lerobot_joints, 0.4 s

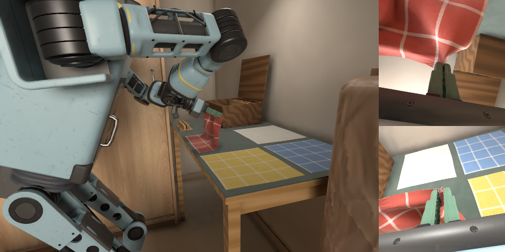R joints 118 -8 -119 110 -148 99 -51, 464 69 915, 88 -1 -47, -1 -100 0, 8. L joints 58 54 -65 141 -7 -83 76, 465 208 914, 88 -1 -47, 1 100 -1, 2. Torso joints 424. Base. Camera 165 -676 1073, 22 94 -24, 97 -24 -6
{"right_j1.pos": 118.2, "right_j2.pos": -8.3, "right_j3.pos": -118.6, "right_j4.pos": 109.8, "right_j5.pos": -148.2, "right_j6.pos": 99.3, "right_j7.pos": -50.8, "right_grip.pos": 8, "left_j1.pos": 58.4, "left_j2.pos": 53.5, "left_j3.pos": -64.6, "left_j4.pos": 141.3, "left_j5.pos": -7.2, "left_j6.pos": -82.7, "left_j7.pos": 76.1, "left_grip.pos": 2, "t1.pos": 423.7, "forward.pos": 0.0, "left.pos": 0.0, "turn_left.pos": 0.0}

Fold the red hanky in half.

{"right_j1.pos": 118.4, "right_j2.pos": -8.0, "right_j3.pos": -118.7, "right_j4.pos": 109.3, "right_j5.pos": -148.3, "right_j6.pos": 98.6, "right_j7.pos": -51.1, "right_grip.pos": 4, "left_j1.pos": 58.7, "left_j2.pos": 53.4, "left_j3.pos": -64.3, "left_j4.pos": 140.7, "left_j5.pos": -6.8, "left_j6.pos": -82.2, "left_j7.pos": 75.9, "left_grip.pos": 0, "t1.pos": 423.7, "forward.pos": -3.5, "left.pos": 0.0, "turn_left.pos": 0.0}
